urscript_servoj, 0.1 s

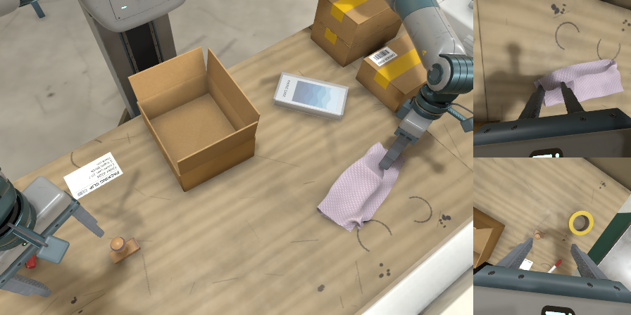R joints 121 53 -115 91 108 -90 14, 621 -399 241, 0 1 -100, 34 -94 -1, 100. L joints 75 39 -75 70 -94 83 43, 741 294 23, 5 -21 -98, 23 -95 21, 45. Torso joints 663. Camera 885 -258 809, -40 27 -88, 57 82 -1
servoj([2.1117, 0.9233, -2.0096, 1.5885, 1.8886, -1.5645, 0.2427]) # right
rq_move(55) # right
servoj([1.3149, 0.6802, -1.3058, 1.2196, -1.6372, 1.4451, 0.7450]) # left
rq_move(166) # left
set_torso([0.663])

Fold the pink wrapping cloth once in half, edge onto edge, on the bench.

servoj([1.3610, 0.6479, -1.3346, 1.2063, -1.6665, 1.5080, 0.7767]) # left
